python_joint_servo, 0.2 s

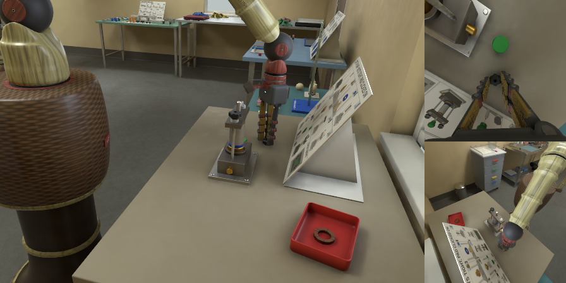R joints 0 40 30 68 0 41 -16, 709 4 827, 0 0 -100, -29 96 0, 27. Torso joints 256. Base. Camera 495 -913 1263, 4 89 -44, 100 -3 3
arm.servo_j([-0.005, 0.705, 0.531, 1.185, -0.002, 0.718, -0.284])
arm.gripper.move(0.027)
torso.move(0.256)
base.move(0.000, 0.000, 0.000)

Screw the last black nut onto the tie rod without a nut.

arm.servo_j([-0.002, 0.683, 0.533, 1.199, 0.004, 0.717, -0.314])
arm.gripper.move(0.019)
